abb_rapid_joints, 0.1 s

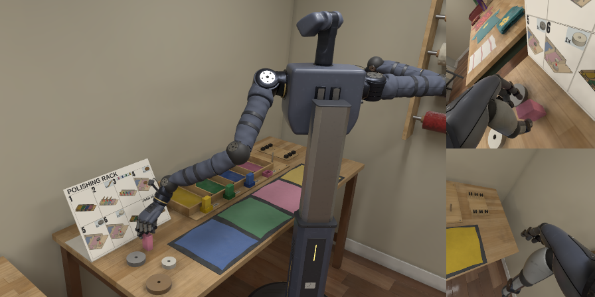R joints 101 88 -89 137 -109 74 -129, 420 -321 497, 0 0 -100, 100 0 0, 96, tips 15 -12 123, 21 106 124, 4 106 125, -13 107 122, -28 104 102. L joints -47 19 58 63 15 -46 79, -163 700 71, 0 0 -100, 66 -75 0, 27, tips 15 -18 124, 15 -76 126, 6 -44 74, -9 -41 66, -21 -39 59. Torso joints 943. Base. Camera -1539 505 1009, 92 -7 -38, -6 -100 4
T_ROB_R: MoveAbsJ [101.2,88.2,-89.1,136.6,-109.2,73.8,-128.8], vmax, fine, tool0;
T_ROB_R: g_MoveTo 96.0;
T_ROB_R: Set_thumb [15.0,-12.0,123.1];
T_ROB_R: Set_index [21.1,105.7,124.2];
T_ROB_R: Set_middle [4.0,106.2,125.3];
T_ROB_R: Set_ring [-12.5,106.7,121.6];
T_ROB_R: Set_little [-28.2,104.4,102.2];
T_ROB_L: MoveAbsJ [-47.2,18.9,57.6,63.3,14.8,-46.4,79.4], vmax, fine, tool0;
T_ROB_L: g_MoveTo 26.6;
T_ROB_L: Set_thumb [14.9,-18.1,124.3];
T_ROB_L: Set_index [15.4,-75.7,125.8];
T_ROB_L: Set_middle [5.8,-43.8,73.9];
T_ROB_L: Set_ring [-9.4,-40.6,65.9];
T_ROB_L: Set_little [-20.9,-39.0,59.2];
Set_torso [942.6];
Set_base [0.0,0.0,0.0];

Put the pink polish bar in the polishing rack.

T_ROB_R: Set_thumb [14.9,-11.9,123.1];
T_ROB_L: MoveAbsJ [-45.9,19.3,57.0,60.7,14.0,-44.7,79.5], vmax, fine, tool0;
T_ROB_L: g_MoveTo 27.2;
T_ROB_L: Set_thumb [15.0,-17.6,124.3];
T_ROB_L: Set_index [15.3,-76.0,125.8];
T_ROB_L: Set_middle [5.6,-43.8,74.0];
T_ROB_L: Set_ring [-10.4,-40.6,65.9];
T_ROB_L: Set_little [-21.6,-39.1,58.8];
Set_base [0.2,0.0,0.0];
